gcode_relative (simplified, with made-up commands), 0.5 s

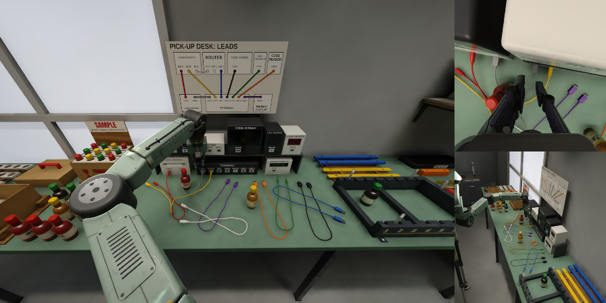R 845 140 126, 21 6 -98, 19 -98 -2, 20. Base. Head 0 33. Camera 245 0 580, 84 0 -54, 0 -100 0

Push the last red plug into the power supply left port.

G91 G1 X-18.2 Y96.6 Z25.3 A2.9 B0.7 C20.9 S20.3
